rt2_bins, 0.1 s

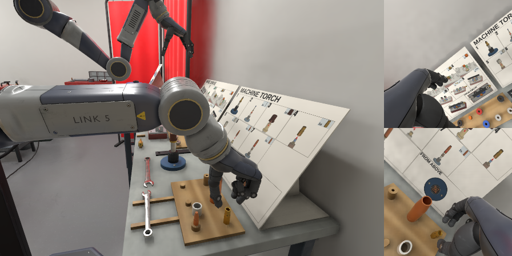R 588 -320 73, 0 0 -100, 98 20 1, 31, tips 15 24 124, 23 69 125, 6 70 125, -10 40 66, -21 39 59. L 559 205 382, 0 0 -100, -100 0 0, 96, tips 15 12 123, 21 -106 124, 4 -106 125, -13 -107 122, -28 -104 102. Base. Camera 432 -605 328, 23 92 -32, 97 -23 4

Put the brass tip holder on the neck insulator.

0 129 128 126 128 128 128 180 128 131 127 127 127 128 128 126 128 128 128 128 128 128 128 128 128 128 128 128 128 0 128 128 128 128 128 128 128 128 128 128 128 128 128 128 128 128 128 128
